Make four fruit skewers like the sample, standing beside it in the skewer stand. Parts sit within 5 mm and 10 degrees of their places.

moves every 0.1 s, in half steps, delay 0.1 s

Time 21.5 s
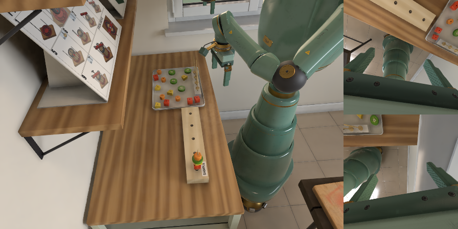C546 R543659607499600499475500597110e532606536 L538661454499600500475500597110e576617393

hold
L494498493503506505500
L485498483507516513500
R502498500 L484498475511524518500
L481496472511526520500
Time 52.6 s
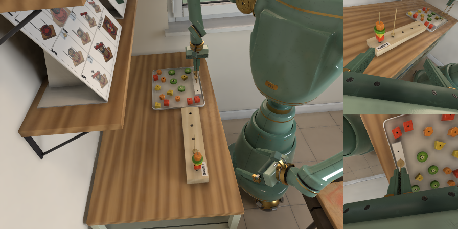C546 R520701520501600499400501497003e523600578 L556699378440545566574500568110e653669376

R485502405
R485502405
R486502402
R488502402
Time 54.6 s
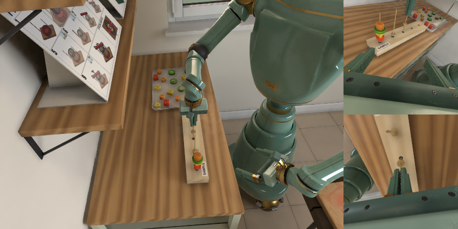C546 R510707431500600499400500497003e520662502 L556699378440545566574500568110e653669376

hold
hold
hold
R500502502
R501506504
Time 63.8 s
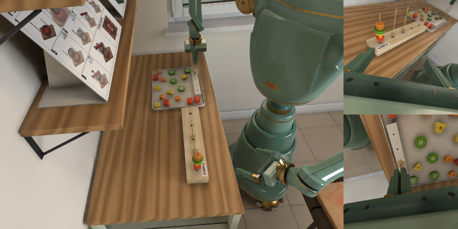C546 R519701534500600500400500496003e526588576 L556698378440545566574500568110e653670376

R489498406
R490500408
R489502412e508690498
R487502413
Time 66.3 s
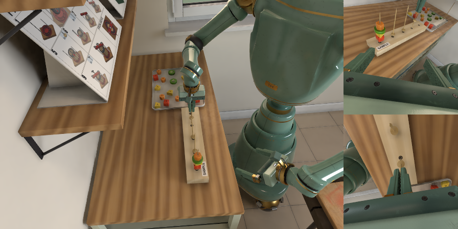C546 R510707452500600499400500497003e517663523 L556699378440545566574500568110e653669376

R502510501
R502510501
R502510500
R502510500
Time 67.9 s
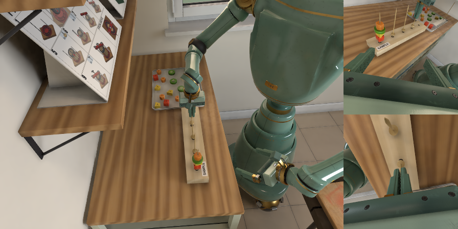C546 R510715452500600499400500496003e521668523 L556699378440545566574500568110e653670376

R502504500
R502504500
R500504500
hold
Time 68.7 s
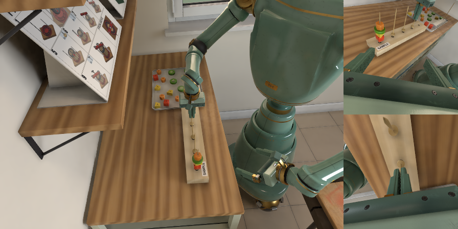C546 R510717452500600499400500497003e521668523 L556698378440545566574500568110e653670376

R500500500
hold
hold
hold
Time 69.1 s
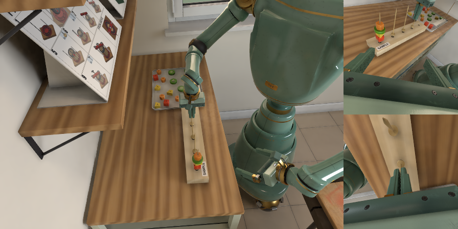C546 R510717452500600499400500497003e521668523 L556698378440545566574500568110e653670376

R500500502500500500529
hold
hold
R502498500
R500498502
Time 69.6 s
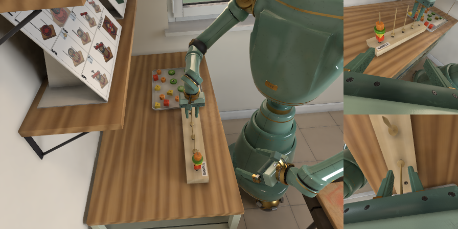C546 R510717452500600499400500497032e521668523 L556699378440545566574500568110e653670376

R501490512
R501478529
R500468543
R501466553
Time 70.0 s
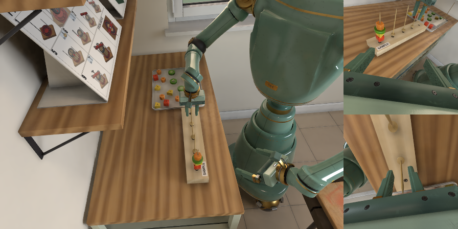C546 R510714455500600499400500497032e520667526 L556699378440545566574500568110e653670376

R503470569
R508480582
R510490590
R513498596e517472595
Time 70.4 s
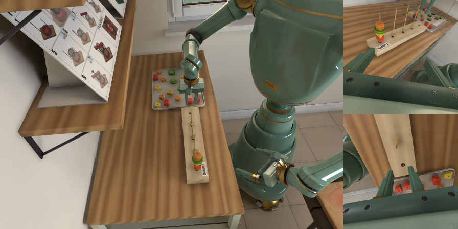C546 R510708469500600499400500497032e518662541 L556699378440545566574500568110e653670376

R512500598
R512500600
R512500598
R513502596
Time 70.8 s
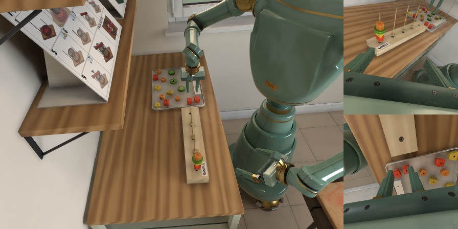C546 R513708490500600499400500497032e522653562 L556698378440545566574500568110e653669376

R513502594
R512500592
R512500590
R513500587
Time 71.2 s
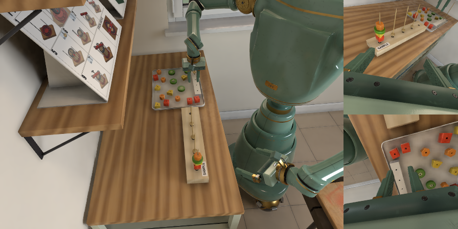C546 R515709510500600499400500497032e525631578 L556698378440545566574500568110e653669376

R513498585
R513498585
R511500588
R511502588
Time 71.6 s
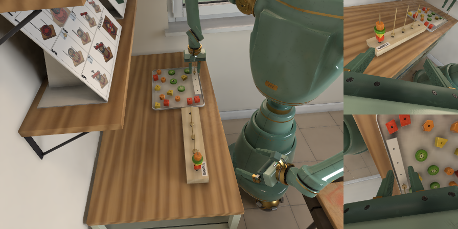C546 R518709529500600500400500496032e521598576 L556699378440545566574500568110e653669376

R509510578
R506518566
R504526557
R502530549
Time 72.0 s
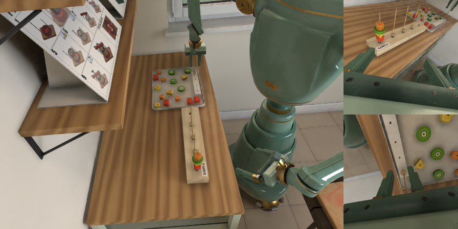C546 R520711546500600499400500496032e523589574 L556698378440545566574500568110e653669376

R500530541
R500524535
R501514522
hold
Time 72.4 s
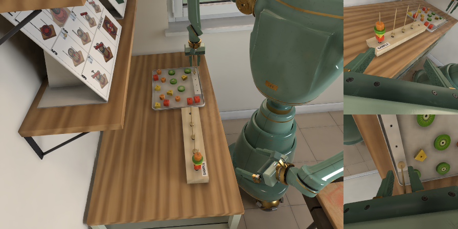C546 R520717555500600499400500496032e523593576 L556698378440545566574500568110e653669376

hold
R500498498500500500468
hold
hold
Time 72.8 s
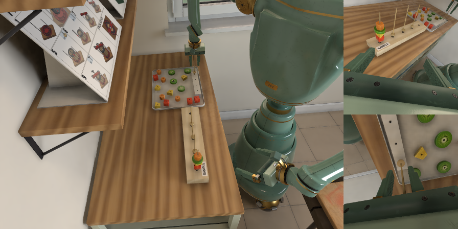C546 R520718556500600499400500497028e523593576 L556698378440545566574500568110e653669376

hold
hold
hold
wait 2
R500484500
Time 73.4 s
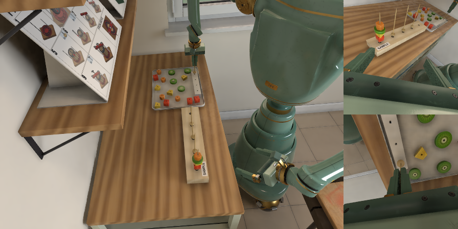C546 R520718556501600499400500497003e523593576 L556698378440545566574500568110e653669376

R500466500
R500452498
R499446496
R499448488
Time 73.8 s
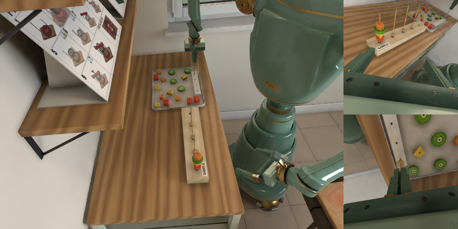C546 R520710556500600500400500497003e524586574 L556698378440545566574500568110e653669376

R497452472
R489466445
R485486421
R486496411
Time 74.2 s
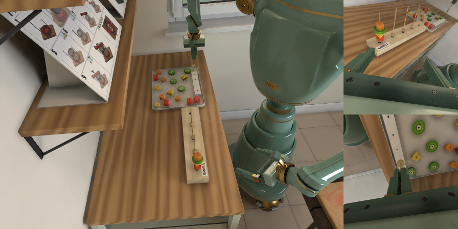C546 R518701547500600500400500496003e523576566 L556698378440545566574500568110e653669376

R488498408e477530491
R490500408
R490500410
R488500408
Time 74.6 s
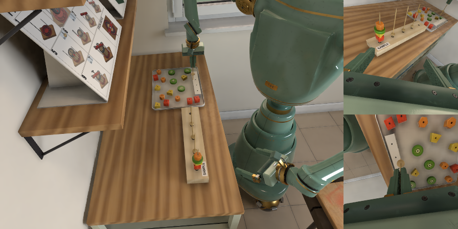C546 R516701527500600500400500497003e517582563 L556698378440545566574500568110e653670376

R487500404e460532454
R485500405
R483500405
R483500407
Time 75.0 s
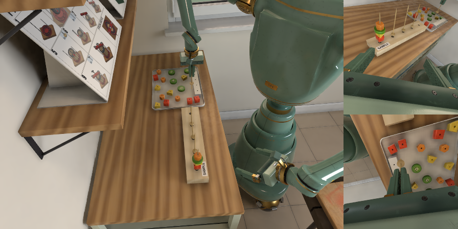C546 R513701507501600500400501497003e509589553 L556699378440545566574500568110e653670376

R486498409
R486500409
R486504409e485512421
R490512418e487528439
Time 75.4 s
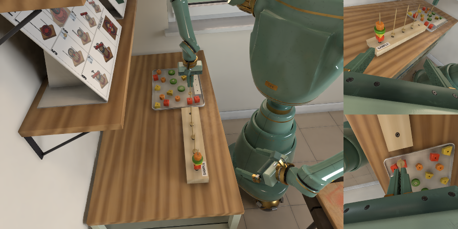C546 R510702488501600500400501497003e503588532 L556699378440545566574500568110e653670376

R495520431
R499522447
R501516461e495524470
R501510479
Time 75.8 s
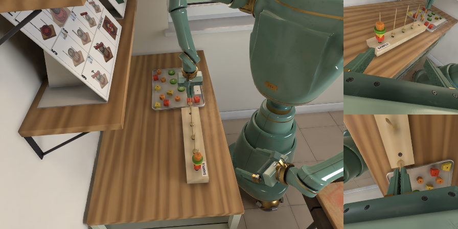C546 R509706474501600500400501497003e501594519 L556699378440545566574500568110e653670376

hold
hold
hold
hold
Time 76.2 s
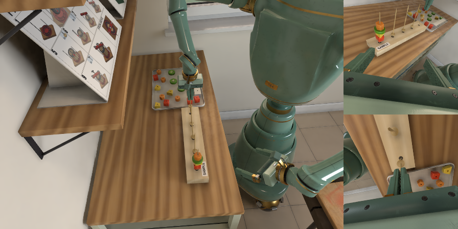C546 R509707472500600499400500497003e501596518 L556699378440545566574500568110e652669376

hold
hold
R500498502
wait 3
R500502502
R500504502
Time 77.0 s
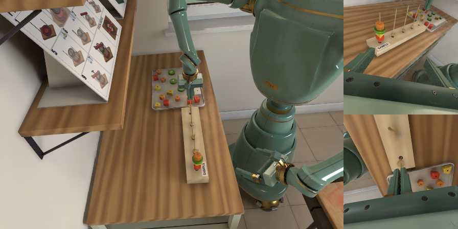C546 R509707472500600499400500497003e501596518 L556699378440545566574500568110e652669376

R501504504
R499504504
hold
R500500500
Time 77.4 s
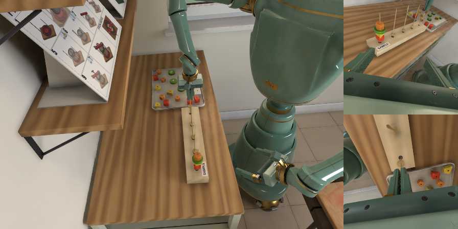C546 R509708473500600499400500496003e501597518 L556699378440545566574500568110e652669376

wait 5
R500500502
R502502501e503492489 L500502500e501506498
R502504501 L500504500
R500504500e503492487 L500504500
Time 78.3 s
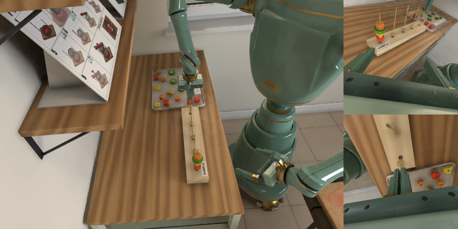C546 R509708473500600499400500496003e501596517 L556699378440545566574500568110e652670376

R500504500 L500502500
R500506500e502496485 L502506501
R500506500e503498487 L502506501e502508500
R500506500 L500508500
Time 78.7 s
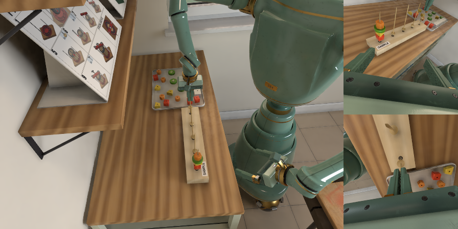C546 R509710473500600499400500497003e502595514 L556700378440545566574500568110e653671376

R502508501e499506496 L500508500e501512498
R500508502 L500508500
R500510502e498510499 L500510502e501512498
R500510500 L500508502
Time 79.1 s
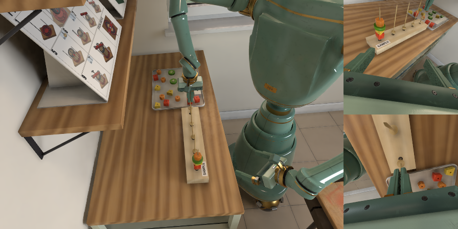C546 R509711473500600499400500497003e502596513 L556702378440545566574500568110e653673375

R500510500e498510499 L500510500e501512498
R500508500 L500508500
R500510502e498510499 L502510501e501512498
R500508502 L502508500
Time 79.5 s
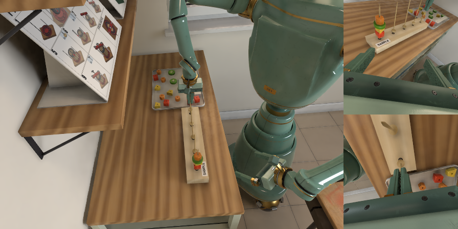C546 R509714473500600499400500497003e501598513 L556704378440545566574500568110e653675375

R500508502e498510499 L500508500e501512498
R500508500 L500506500
R500508500e499508496 L500508502e501510498
R500506500 L500506502
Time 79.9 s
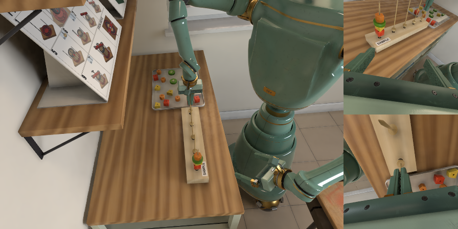C546 R509716473501600499400500497003e501600513 L556706378440545566574500568110e653677375

R500506502 L500506502
R500504502e498506500 L502504500e501506498
R500504502 L502504500
R500504500 L500502500
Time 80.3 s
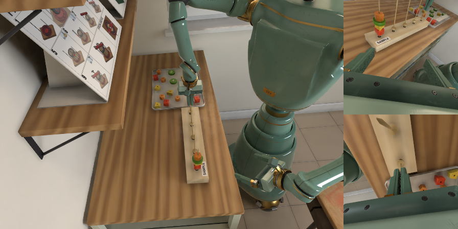C546 R509717473500600499400500497003e501601512 L556708378440545566574500568110e653678375

R500500500 L500496500
L500498502
hold
hold
hold
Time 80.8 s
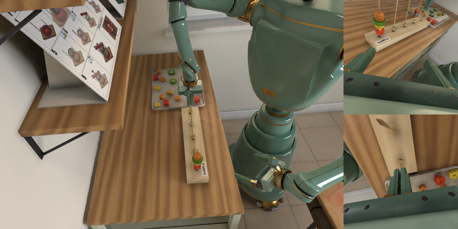C546 R509717473500600499400500497003e501601512 L556708378440545566574500568110e653679374

R500500500500500500537
hold
hold
hold
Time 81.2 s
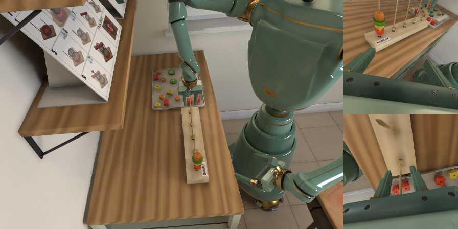C546 R509717473500600499400500497040e501602512 L556708378440545566574500568110e653679374

R500496510
R500490525e495504545
R498484542
R494480559
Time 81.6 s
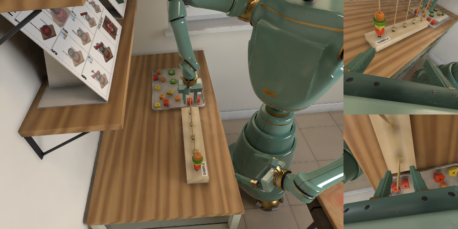C546 R509715476500600499400500497040e500602516 L556707378440545566574500568110e653679375

R489482564500492502500e506490575
R482488560505482503500
R475496558507472504500
R472500552510468506500
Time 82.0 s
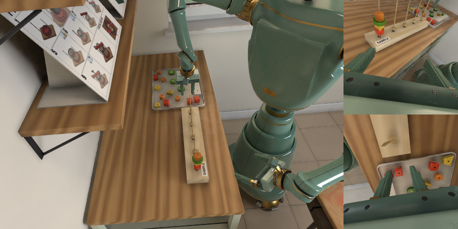C546 R505712489499600501401499487040e501600531 L556708378440545566574500568110e653678375

R469502551510468506500
R467502549510468506500
R467502549508466506500
R469504549508466506500e509506535
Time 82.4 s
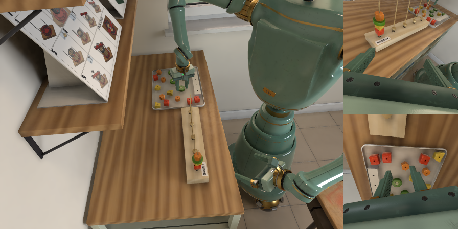C546 R499713500494600506407497463040e502599538 L556708378440545566574500568110e653678375

R468504547510468506500
R467504549510468506500
R467504549508468506500
R469506549508466506500
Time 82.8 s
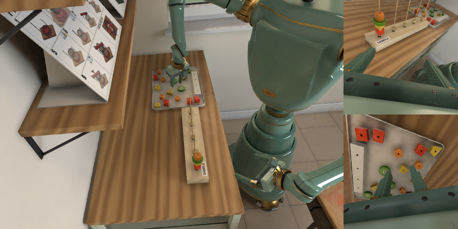C546 R491714511488599510419496441040e504600545 L556708378440545566574500568110e654679374

R469504549510466506500
R468504547510468506500
R466504547510468506500e512508532
R467504549508468506500
